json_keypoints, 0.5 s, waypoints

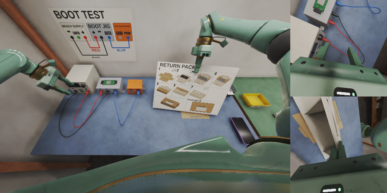R 471 -383 250, -46 17 -87, -81 31 49, 3. L 566 326 175, -3 -43 -90, -100 4 1, 60. Base. Head -13 55. Camera 123 -16 603, 56 -13 -82, -22 -97 0
{"right": {"points": [526.1, -403.3, 354.5, 479.8, -386.4, 244.4, 461.3, -379.3, 255.7]}, "left": {"points": [569.1, 377.7, 283.7, 526.2, 327.6, 175.8, 605.8, 324.2, 175.1]}, "base": [0.0, 0.0, 0.000], "head": [-0.226, 0.961]}

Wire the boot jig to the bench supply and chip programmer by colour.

{"right": {"points": [523.5, -401.9, 384.6, 475.8, -384.1, 275.5, 459.6, -377.9, 285.4]}, "left": {"points": [568.9, 377.9, 283.7, 526.0, 327.8, 175.8, 605.7, 324.4, 175.2]}, "base": [-0.1, 0.0, 0.000]}
